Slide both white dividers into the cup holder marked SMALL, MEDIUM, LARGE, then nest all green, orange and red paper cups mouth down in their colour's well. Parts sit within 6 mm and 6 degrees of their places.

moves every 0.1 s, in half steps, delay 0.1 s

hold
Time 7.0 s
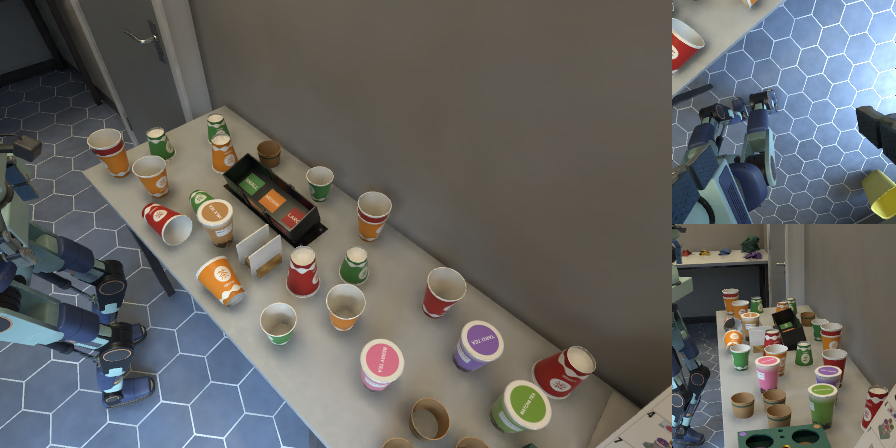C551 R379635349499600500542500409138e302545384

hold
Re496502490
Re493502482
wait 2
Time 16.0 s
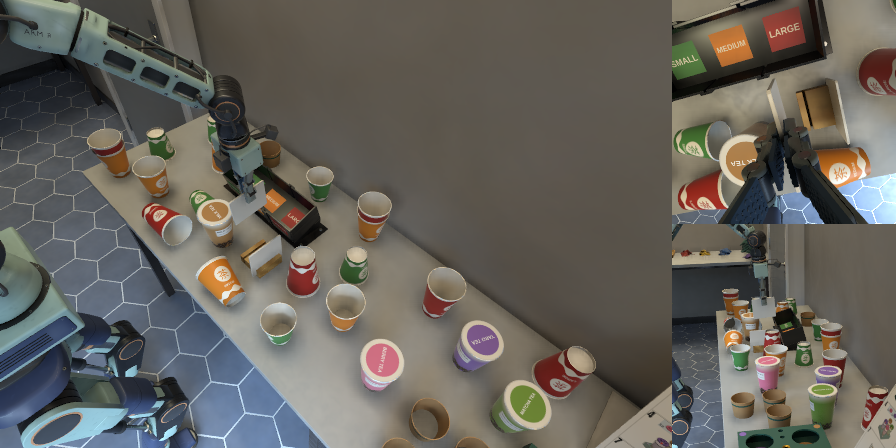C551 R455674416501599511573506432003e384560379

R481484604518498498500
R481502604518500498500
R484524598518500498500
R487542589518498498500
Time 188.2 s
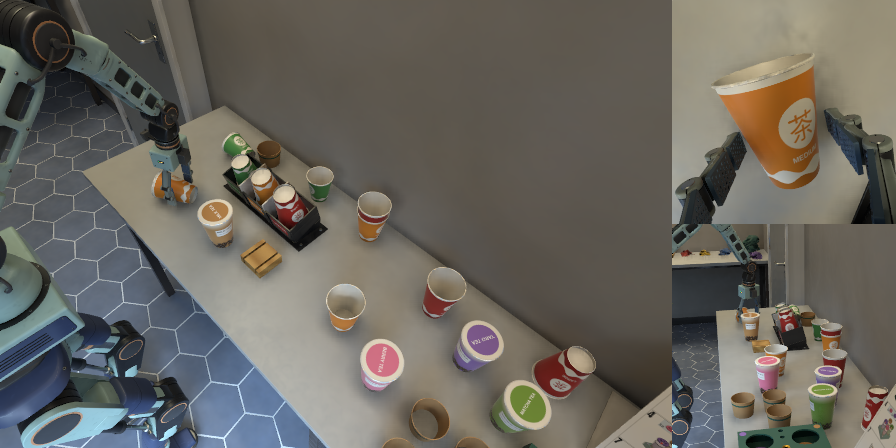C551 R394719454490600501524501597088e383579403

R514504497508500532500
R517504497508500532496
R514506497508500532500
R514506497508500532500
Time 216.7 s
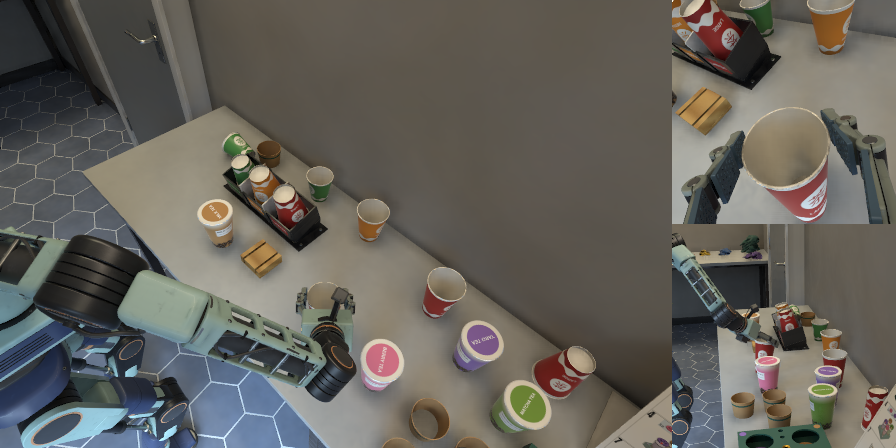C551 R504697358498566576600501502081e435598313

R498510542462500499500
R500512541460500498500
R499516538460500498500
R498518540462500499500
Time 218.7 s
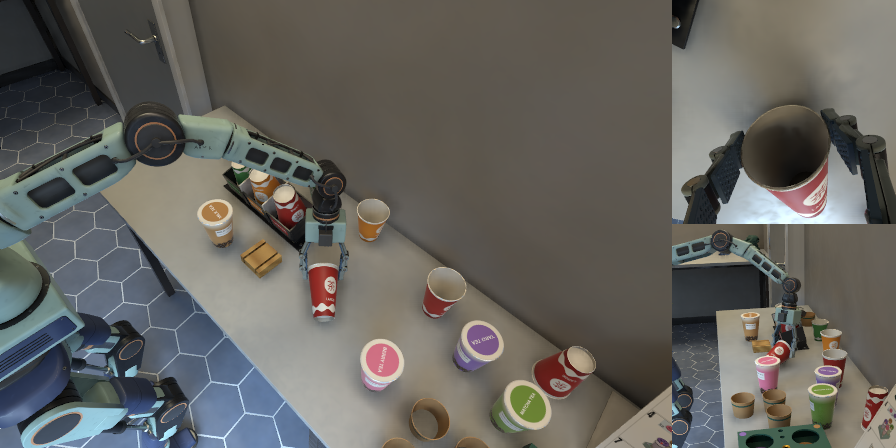C551 R504718383500597475600501502081e429609382

R503508503493500499500
R501508501494500500527
hold
R503500497
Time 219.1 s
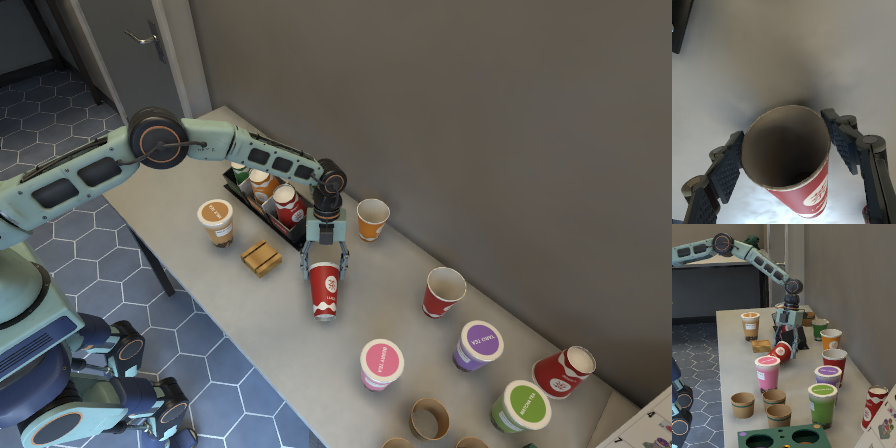C551 R504719384499596470600501502088e429612384

R501498490508500500500
R501500484517500500500
R501500476527500501500
R501498470533500501500
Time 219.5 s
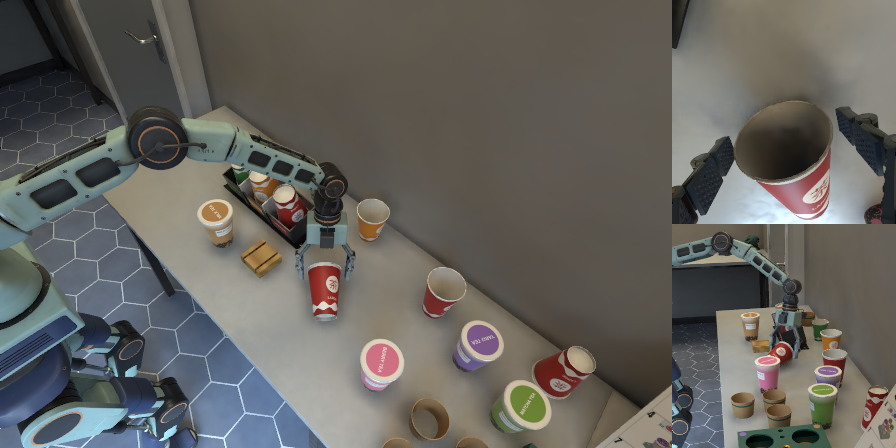C551 R505719382500597476600501502108e430609381

R502496466535500501500
R501496467537500502492
R501500467537500502500
R501502467537500502491
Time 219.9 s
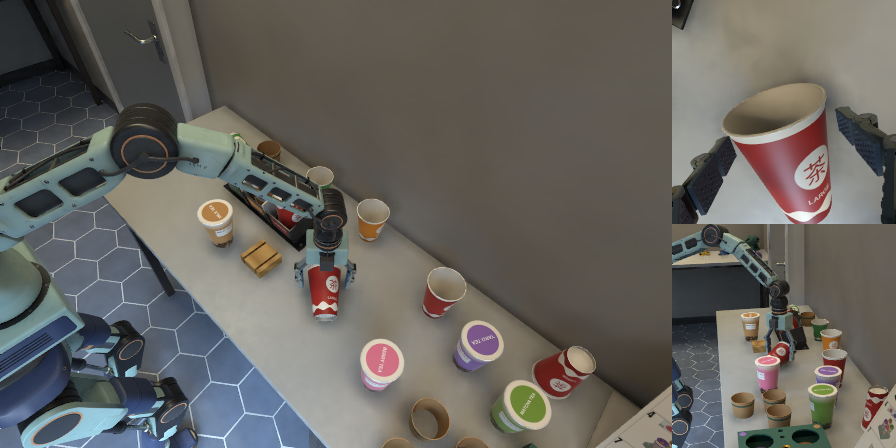C551 R505719376499600502600501502105e434599365

R502502466537500502500
R502502466537500502497e515504406
R502506466537500502500
R501508467537502502497
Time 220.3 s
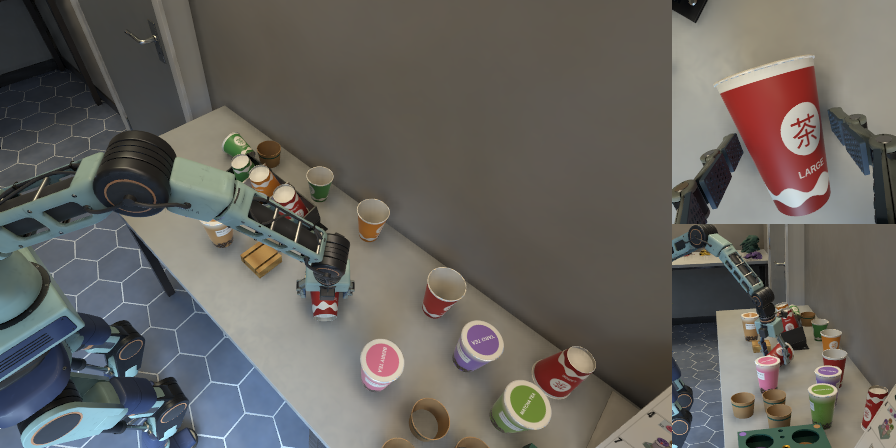C551 R505720368498595532600501503093e438598339

R502508466535502501500
R502508469534500499500
R501506476530500501500
R501502482524500501466
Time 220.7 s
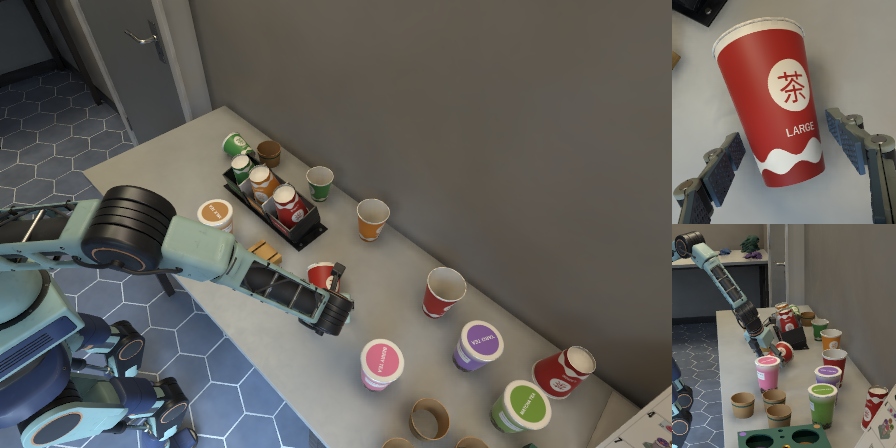C551 R505721362498585553600501502090e440604324

R500502489
hold
R500502500
hold
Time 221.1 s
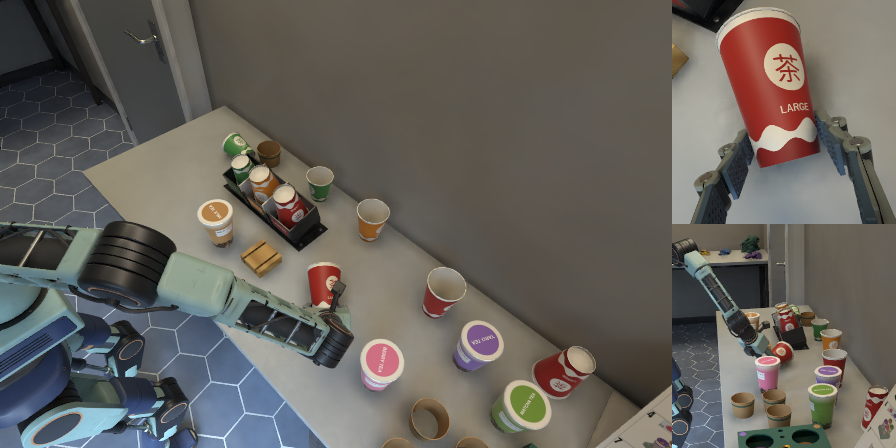C551 R505721359498578562600500502065e440609317

hold
hold
R500490500
R499474501499500499500
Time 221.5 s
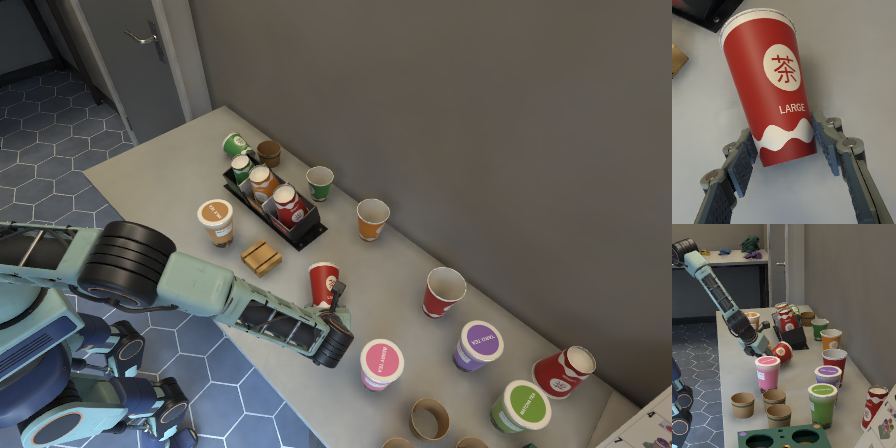C551 R505721359498579562600501502058e440608317

R496444507487500493500
R489422514474498486500
R482412527468496481500
R477414536466496481500
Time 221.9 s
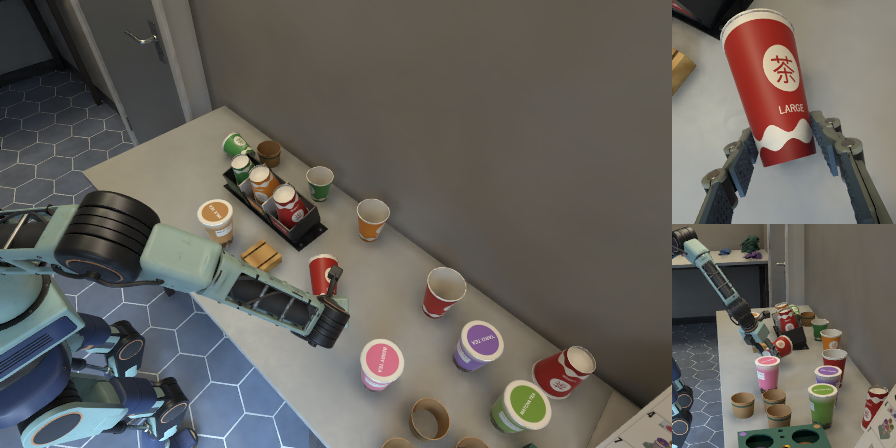C551 R504711360502584554600495503057e435595322

R471418545464498482500
R466420550464496482500
R463422553466496484500
R463424556464496485500
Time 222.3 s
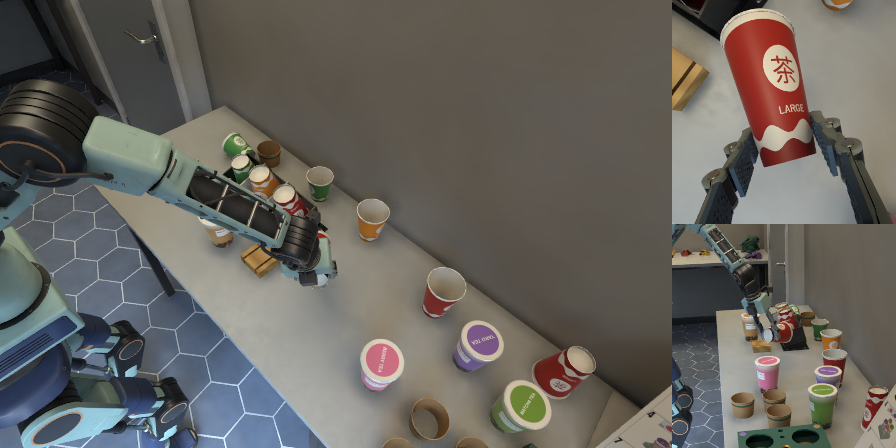C551 R497691371516595528598481509057e416567344

R462430560464496485500
R462432563463496484500
R460434562461496485500
R460436565463498487500
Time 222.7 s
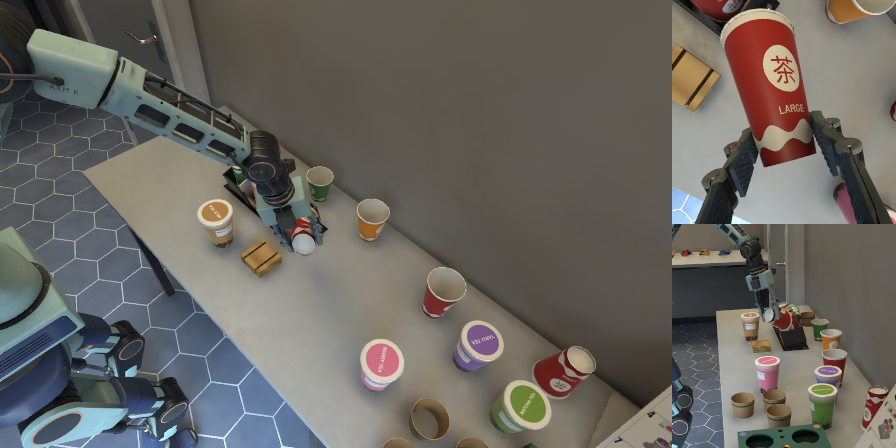C551 R489675383527596503595473518057e397559363

R462442563463498487500
R462446563461496485500e438506574
R463452562461496485500e447516573
R463456562461498485500
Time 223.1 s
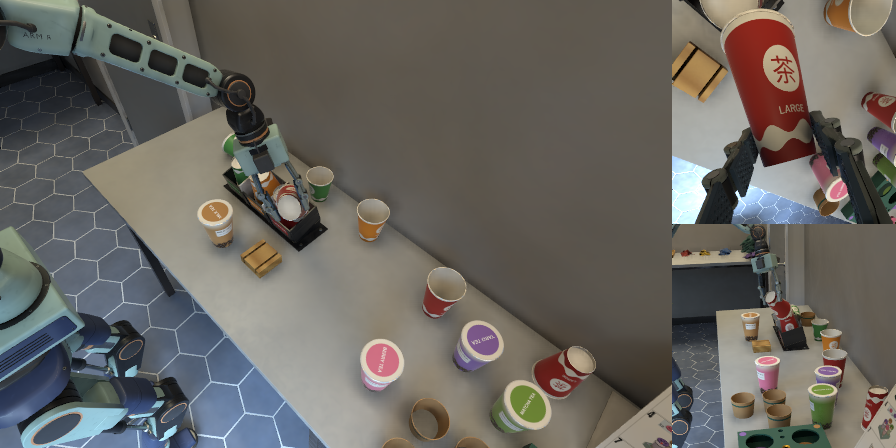C551 R481663397537590478591470529057e384559378

R467462557463498487500
R467466557462498488500
R470476554462498488500
R474484550460498487500
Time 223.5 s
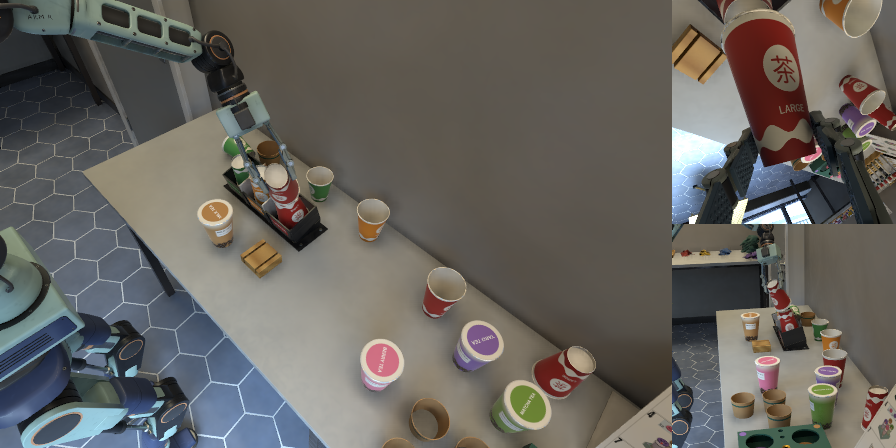C551 R474655408545579459588470538057e379564388

R481496543460500487500
R489510534464500488500
R498522523474500492500
R502524510484500496500
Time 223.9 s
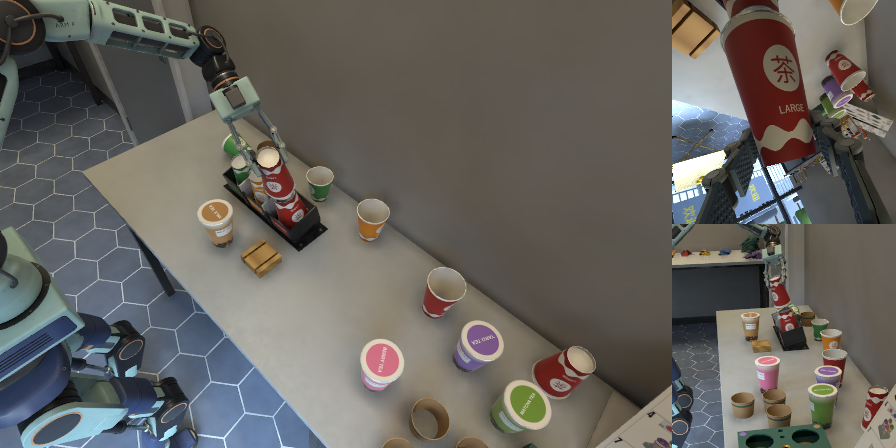C551 R470654418552559438585475547057e376580406

R503516503
R501506501499498499500
hold
hold
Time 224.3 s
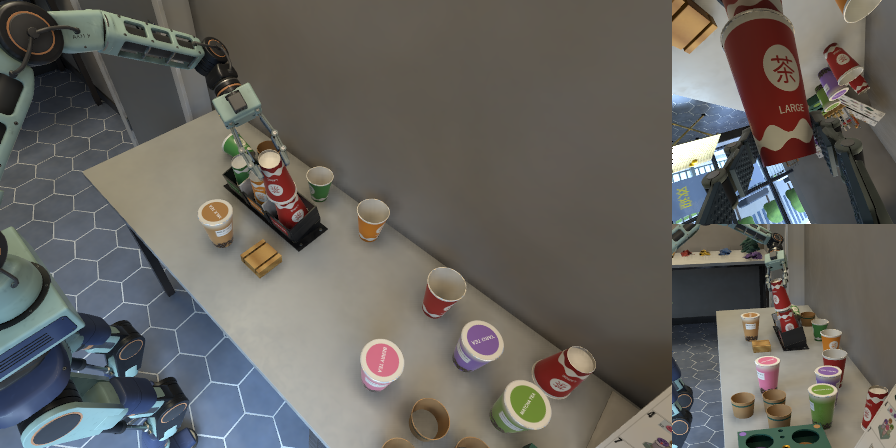C551 R471657419553555435584476549057e376582408

R504520504
R510544510
R516568515499500499500
R516584518
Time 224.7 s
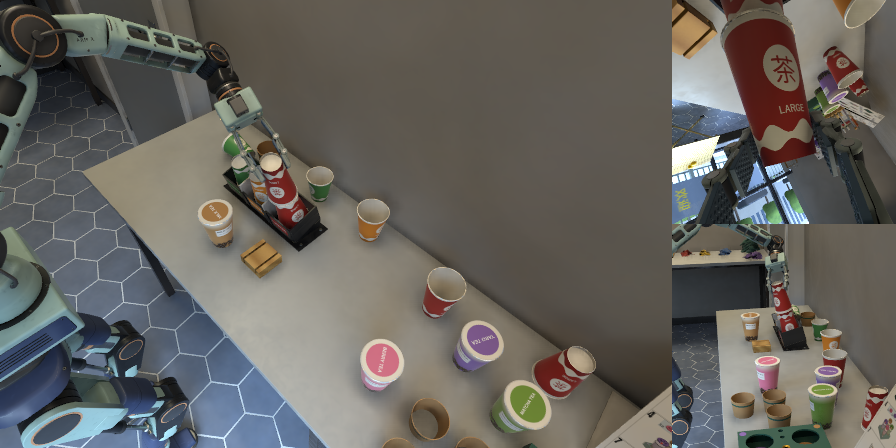C551 R472662420553555436584476549057e378585409

R516590518
R516588518500498500505
R514572514
R509556511
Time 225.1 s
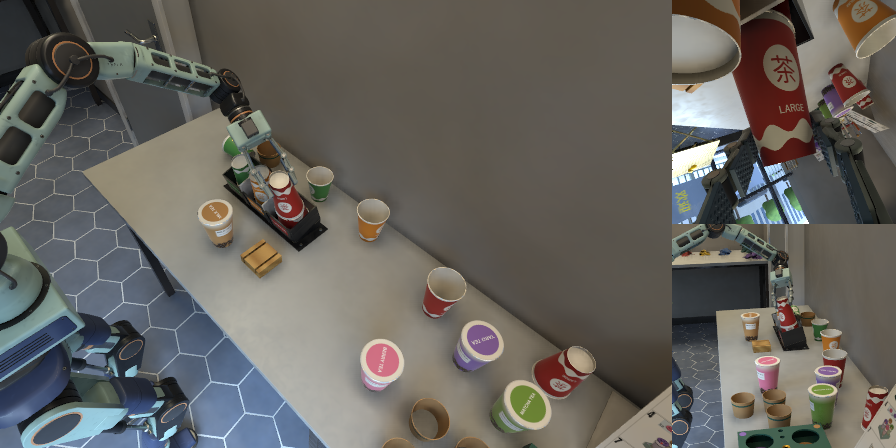C551 R475680423553554435584476549058e383599415

R506530506
R503516503
R501510501
R501506501501500501512
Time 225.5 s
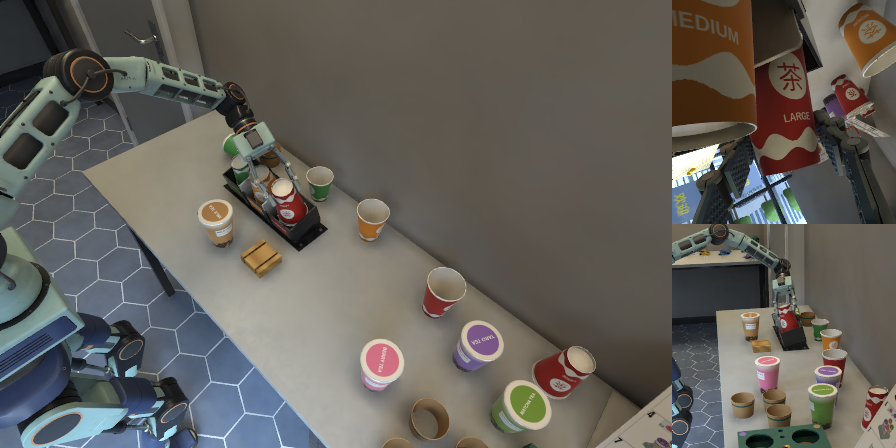C551 R477688425554554435584476549064e385606417

R501504501
R501504501
hold
hold
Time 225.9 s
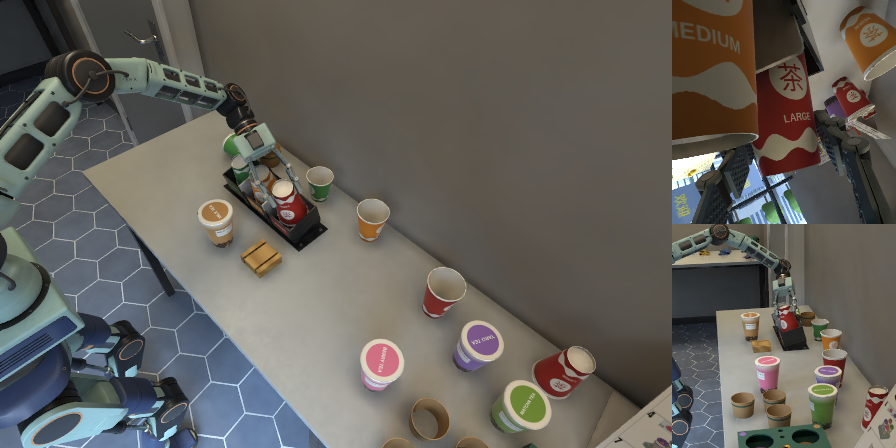C551 R477689425553555435584476549064e385606417

hold
hold
hold
hold
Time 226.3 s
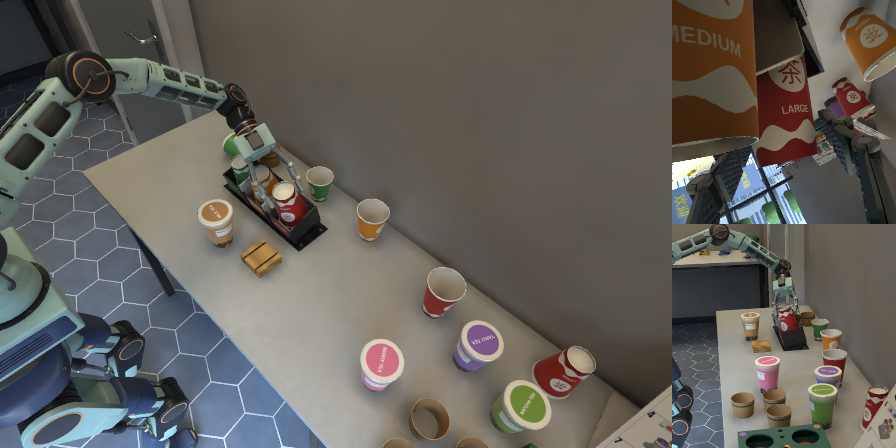C551 R477689425553555435584476549076e385606417

R494484500
R487466505
R480444506506502500500
R476436505510504501500
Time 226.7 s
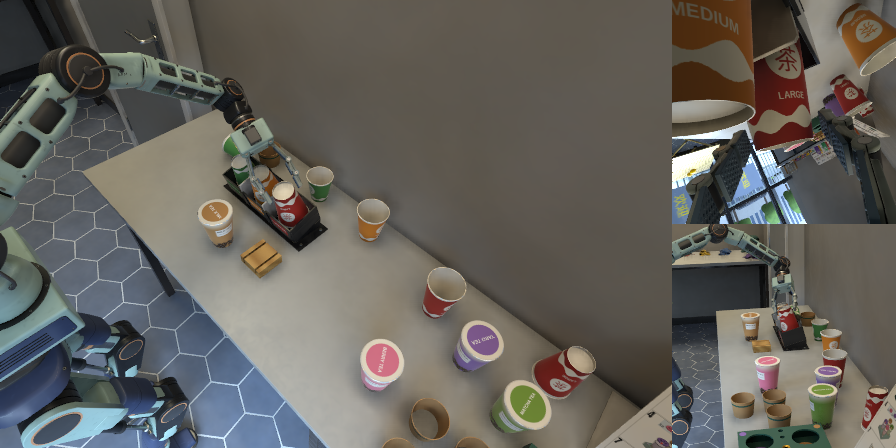C551 R475684426553555436584476549076e384603417

R486444500520508502500
R498462496530510504500
R514476488534512502500
R519482485534512502505
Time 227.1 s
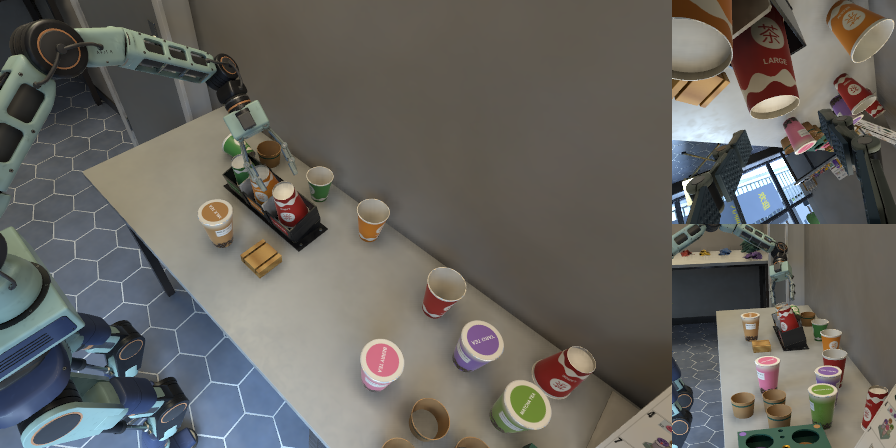C551 R474673425549568445587468537076e383587409

R524488484535514503500
R526490481535512503500e515454459
R532494478535512503500
R535496478535512503500
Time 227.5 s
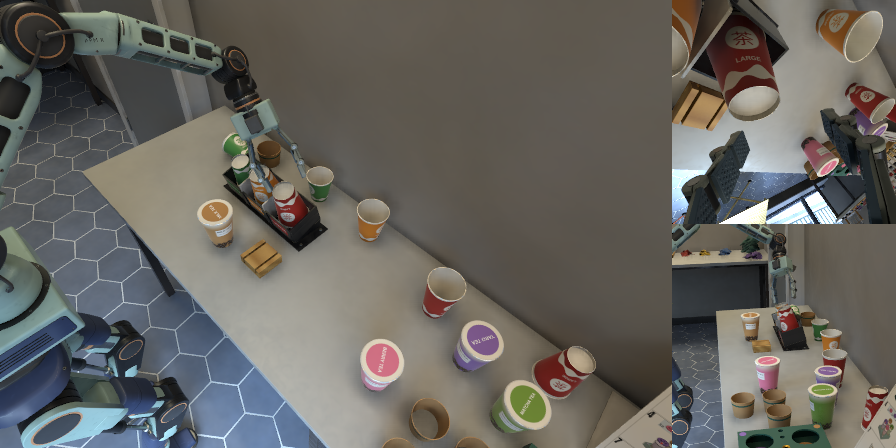C551 R478671422543580459590462521081e385579402

R539498476537512502500
R539500476535512501506
R541502478534512502500
R543506478535512503509
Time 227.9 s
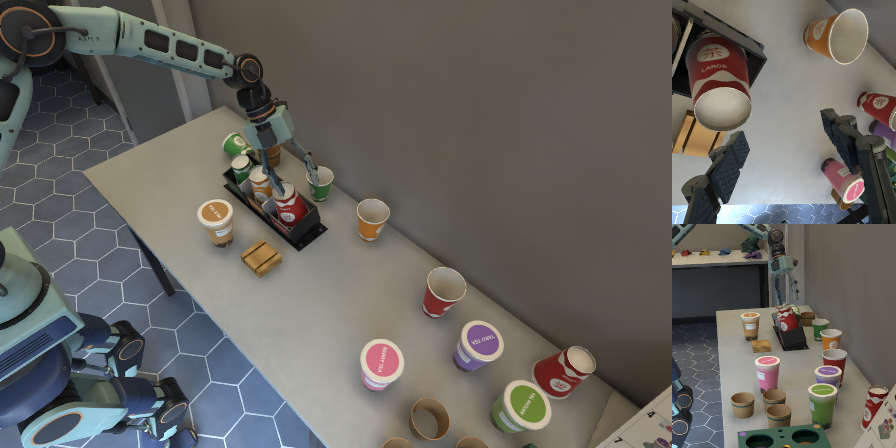C551 R488671416539590480592460499087e393570389

R542510476535510503500
R545510476537510502503
R545512476537512502500
R546514478535512503503
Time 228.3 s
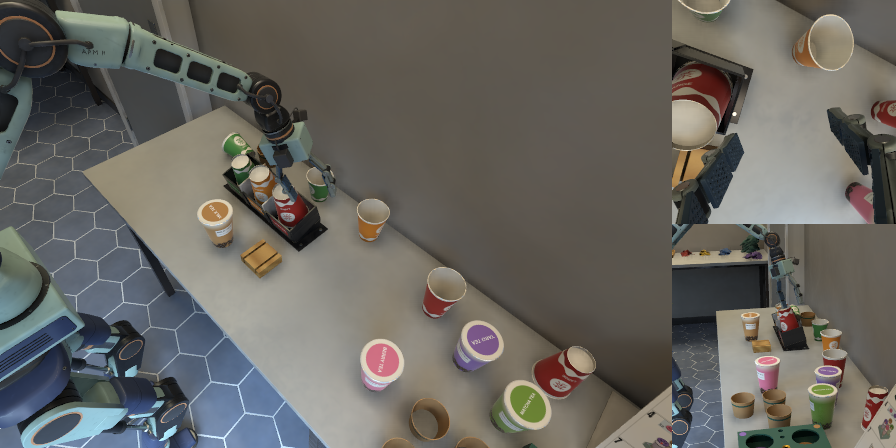C551 R496673412537593499592464484093e399568380

R546516478534510502500
R546518481535512501500
R545522482537512502500
R545524482537512502500
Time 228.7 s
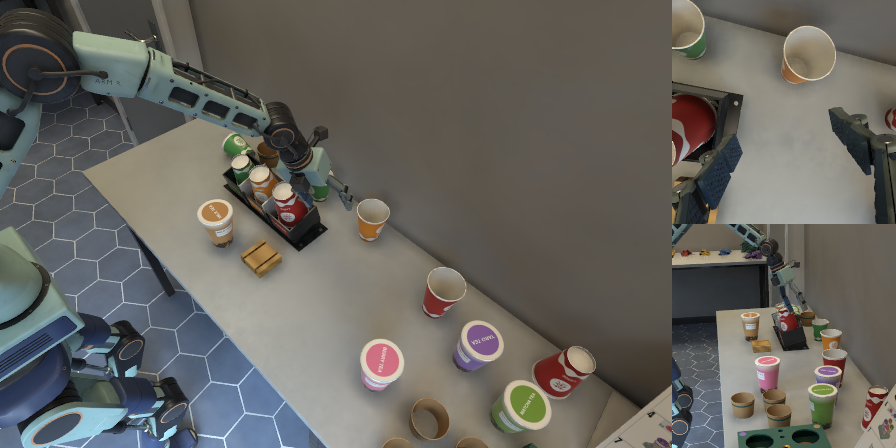C551 R507678407536590523589473464096e412569364

R545528485537510502500
R542532491537510502504
R541536495535510503500
R538540498535512503500
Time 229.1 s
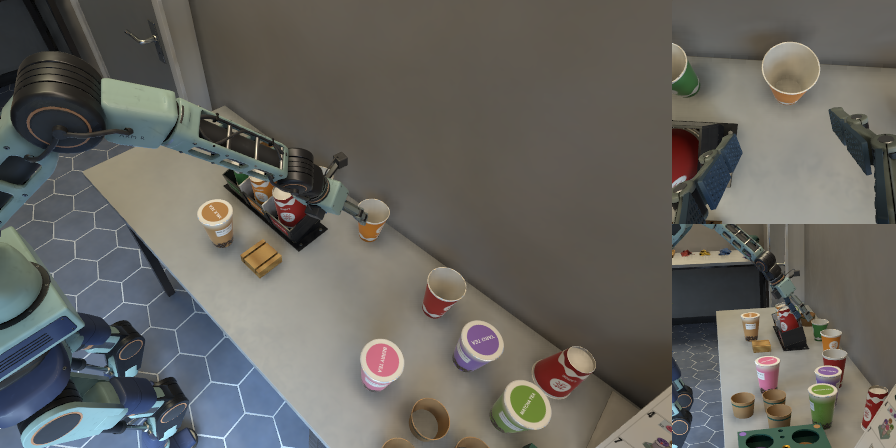C551 R516683404538583540586484452099e421573351

R534546505537512502497
R529546511534510499500
R523538514525506499500
R513528515514504500500
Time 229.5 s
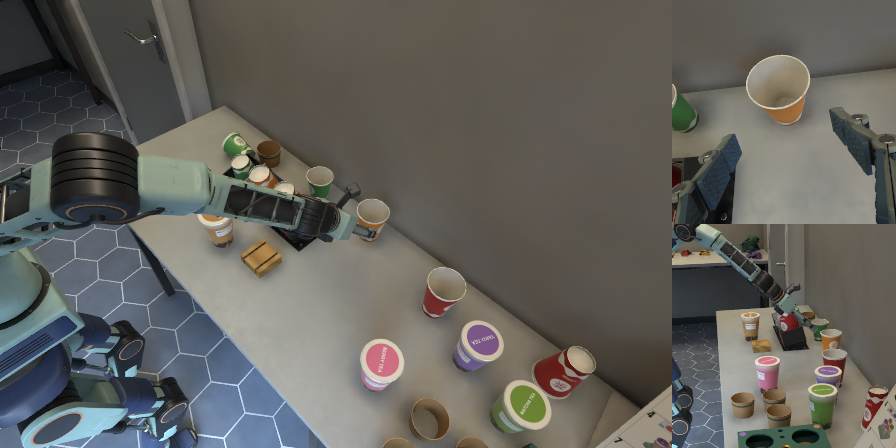C551 R523693405541572556582498443097e432587333

R505516513
hold
hold
hold
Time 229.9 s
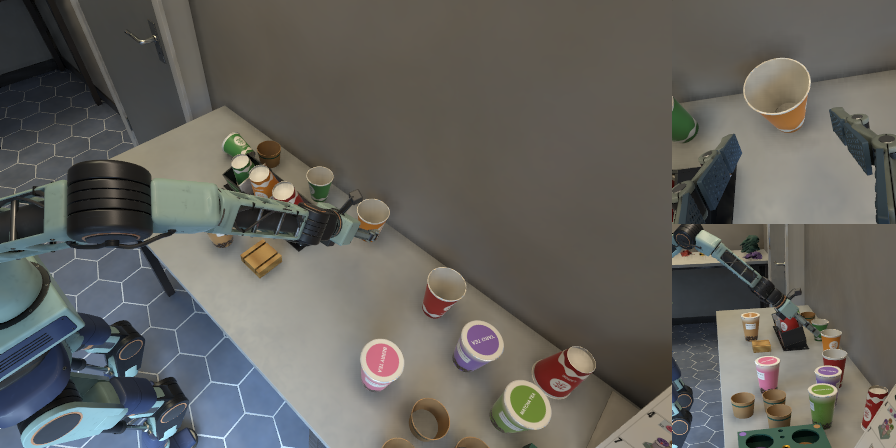C551 R524695407542570558581500442097e436593329

R510518515
R522536532
R535558550
R542570560
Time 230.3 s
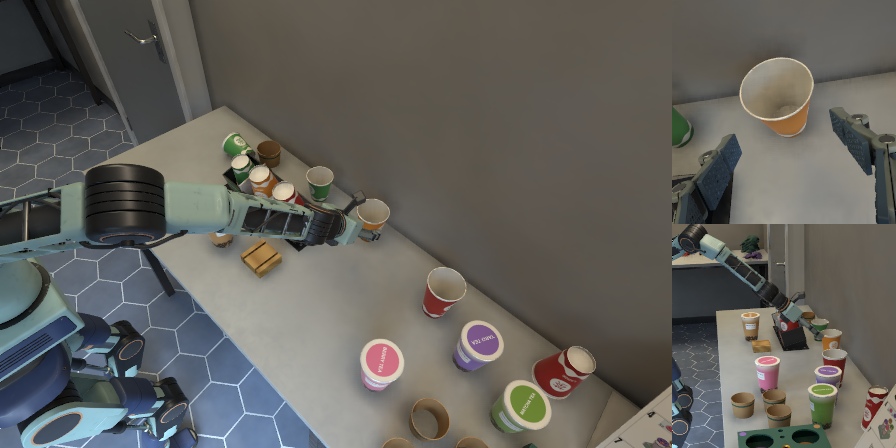C551 R528701412541570559581500442097e438598332

R541570558500500500500
R535560550
R522540535
R513522521501500499468
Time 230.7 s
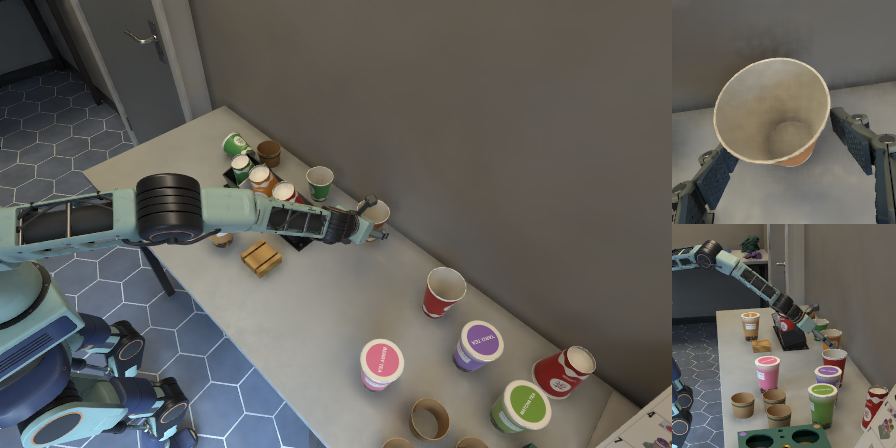C551 R536715424541570559582501442097e443618348

R509508508
R503504503
hold
R500502500
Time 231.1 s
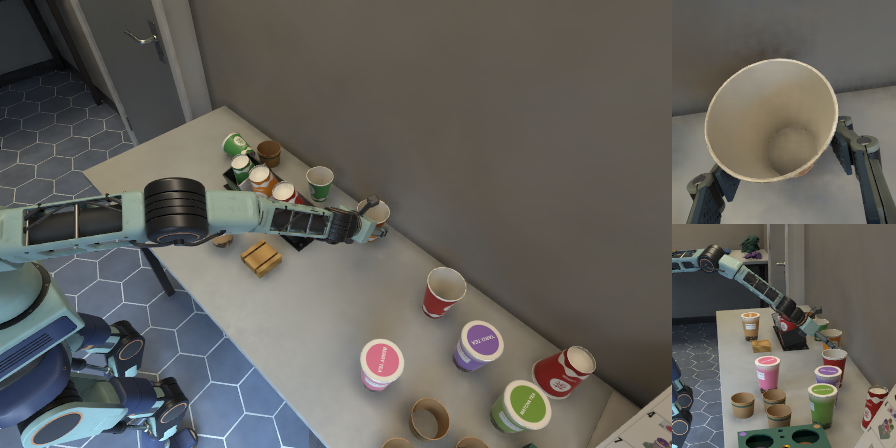C551 R537717425541569559582501442072e444620349

hold
hold
R500490500
R497478500497500500500
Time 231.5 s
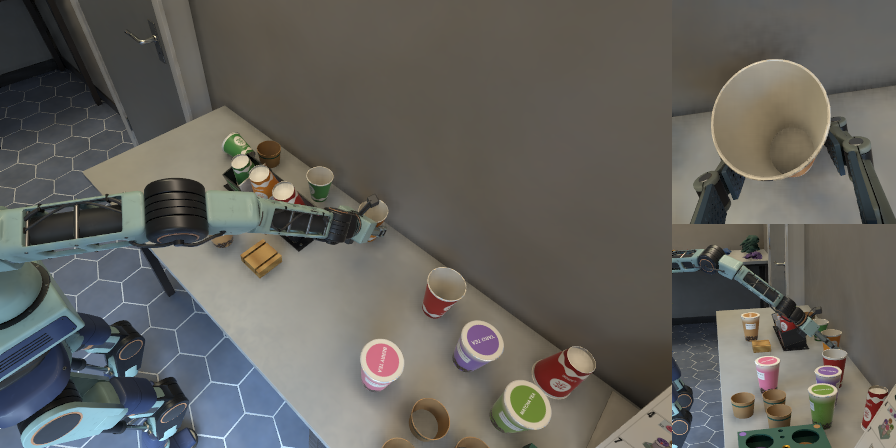C551 R537717425541569559582501442066e444620349

R493476493486496500500
R486482486472492503500
R477488478463492504500
R471490470463492504500
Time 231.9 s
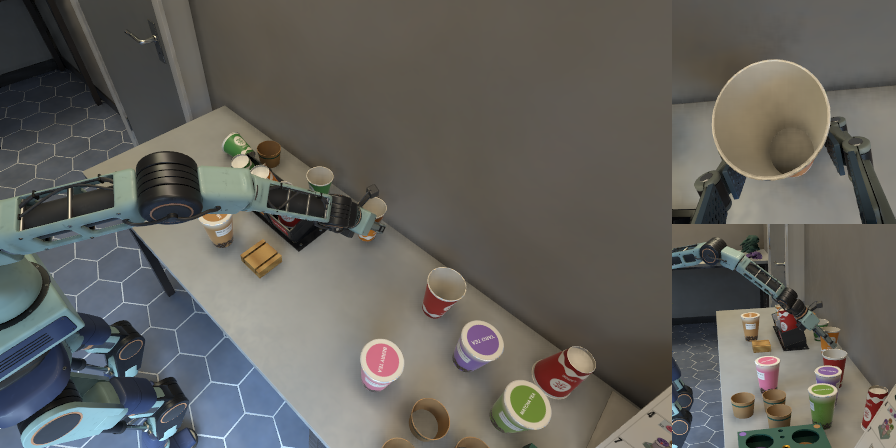C551 R534712422537580548584493447066e439610359

R465492458462490505500
R462496453462490505500
R456498453463490507500e466468556
R454500450462490508500e469476553
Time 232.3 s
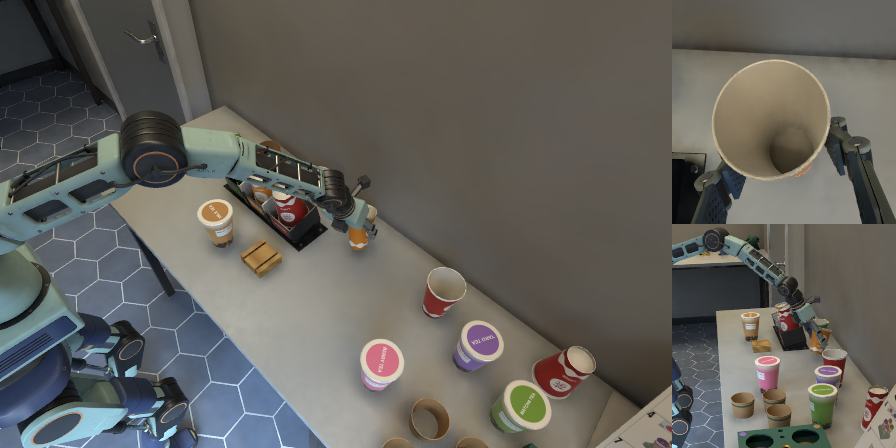C551 R526711412531591527588483457066e433601369

R454500447462488508500e473480543
R453502445463488509500
R452504446464490512500
R452504446464490512500
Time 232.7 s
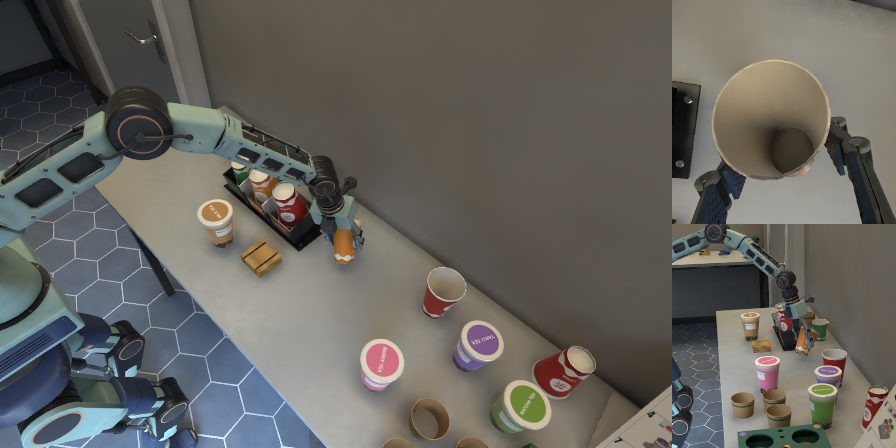C551 R516711400523597504593479469066e427597377

R451506447464488512500
R449508446464488512500
R454508447465488514500
R456510450465488516500
